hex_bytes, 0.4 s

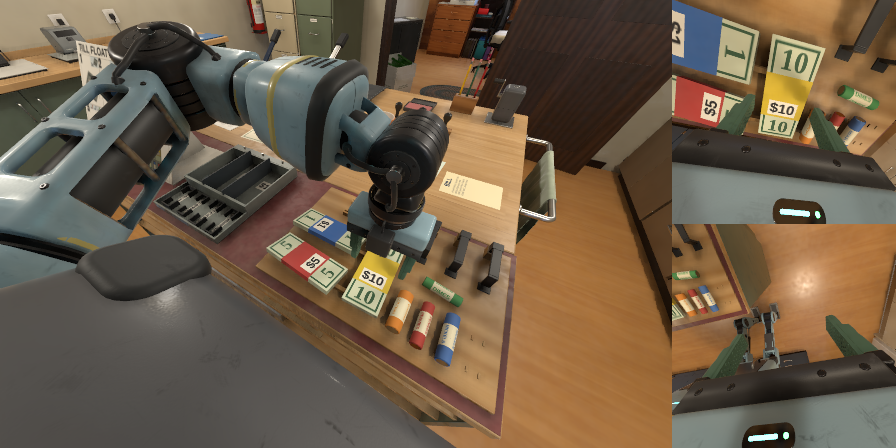R 350 145 -60, 0 100 0, 85 0 -52, 110. L 75 337 211, 0 100 0, 87 0 -49, 78. Base. Head 32 49. Camera 402, 0 75 66, 100 0 0

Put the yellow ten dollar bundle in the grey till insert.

80080080080080080000081B8118FF7E68118024B6800800800800800
